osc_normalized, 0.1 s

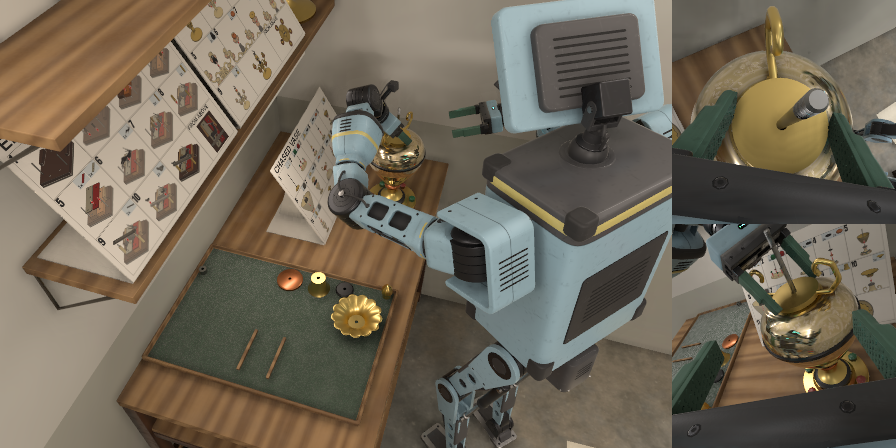R 463 -95 324, 53 81 -25, 79 -58 -20, 110. L 558 27 278, 3 -61 -79, -100 -4 -1, 76. Base. Camera -439 818 1274, 58 -34 -74, -51 -86 -1

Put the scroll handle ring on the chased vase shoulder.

[0.000, 0.000, 0.000, 0.000, 0.000, 0.000, -0.99, 0.000, 0.000, 0.000, 0.000, 0.000, 0.000, -0.21, 0.000, 0.000, 0.000]
